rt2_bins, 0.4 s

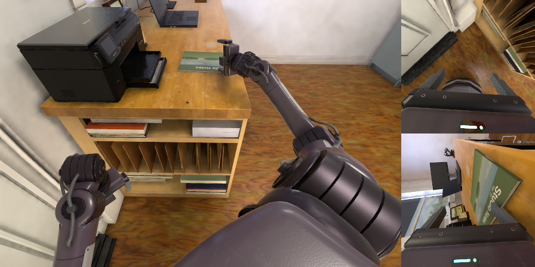R 633 -686 859, 90 -38 -21, -20 7 -98, 108. L 478 -25 660, 17 1 -98, 1 -100 0, 110. Head -44 46. Camera 110 -58 1206, 50 -48 -72, -69 -72 0

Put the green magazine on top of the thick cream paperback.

0 103 171 128 131 131 161 1 128 128 128 128 128 128 0 128 128
